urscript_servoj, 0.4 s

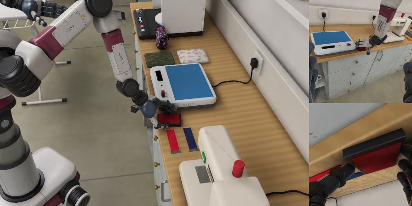R joints 116 -1 -24 118 15 29 -39, 474 -489 19, 37 -51 -77, 91 38 18, 65, tips 0 -17 142, 23 66 147, 0 65 147, -23 65 147. L joints 141 56 37 133 44 -17 -28, 426 48 346, 22 -95 -24, -96 -25 14, 126, tips 0 76 145, 23 -74 147, 0 -74 147, -23 -74 147. Torso joints 254. Camera -337 -1046 920, 62 47 -63, 60 -80 -1
servoj([2.0284, -0.0146, -0.4140, 2.0516, 0.2639, 0.5085, -0.6735]) # right
rq_move(124) # right
set_thumb([0.000, -0.017, 0.142]) # right
set_index([0.023, 0.066, 0.147]) # right
set_middle([0.000, 0.065, 0.147]) # right
set_ring([-0.023, 0.065, 0.147]) # right
servoj([2.4601, 0.9767, 0.6514, 2.3231, 0.7763, -0.2974, -0.4818]) # left
rq_move(0) # left
set_thumb([0.000, 0.076, 0.145]) # left
set_index([0.023, -0.074, 0.147]) # left
set_middle([0.000, -0.074, 0.147]) # left
set_ring([-0.023, -0.074, 0.147]) # left
set_torso([0.254])

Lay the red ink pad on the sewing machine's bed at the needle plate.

servoj([2.0285, -0.0114, -0.4139, 2.0495, 0.2615, 0.5076, -0.6735]) # right
rq_move(154) # right
set_thumb([0.000, -0.009, 0.145]) # right
set_index([0.023, 0.041, 0.150]) # right
set_middle([0.000, 0.066, 0.147]) # right
set_ring([-0.023, 0.066, 0.147]) # right
servoj([2.4575, 0.9743, 0.6543, 2.3214, 0.7780, -0.2967, -0.4822]) # left
